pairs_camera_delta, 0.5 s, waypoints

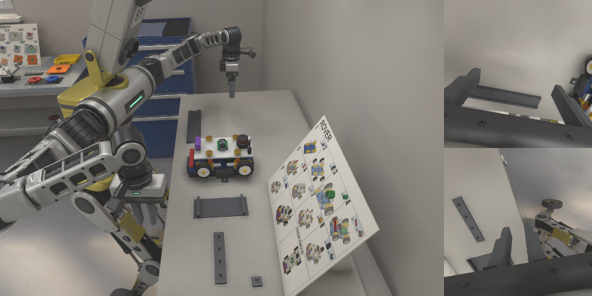R -176 165 754, 3 80 59, -100 0 5, 21. L 37 -241 1296, 1 81 59, 4 59 -81, 110. Base. Camera 753, -3 -81 -59

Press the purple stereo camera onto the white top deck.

R: position x=+0 y=+0 z=+0 rotation rx=-0.2 ry=-0.8 rz=-0.3 | L: position x=+4 y=-5 z=+8 rotation rx=+0.2 ry=+0.3 rz=-0.3 grip=+1 | base forward=+0 left=+0 turn_left=+0.0
